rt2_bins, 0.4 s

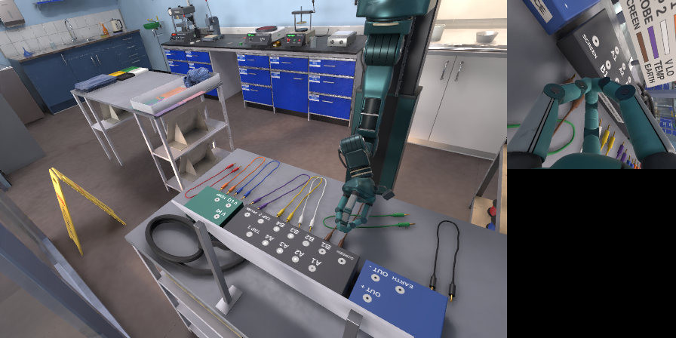R 544 85 898, 85 -2 -53, 24 -87 43, 0, tips 0 -6 152, 4 2 152, -6 4 152. Base. Camera 1043 224 1503, -59 -54 -60, -59 79 -12

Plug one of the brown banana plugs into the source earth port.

0 128 128 114 128 128 128 255 128 102 141 157 145 149 100 144 148 128 128 128
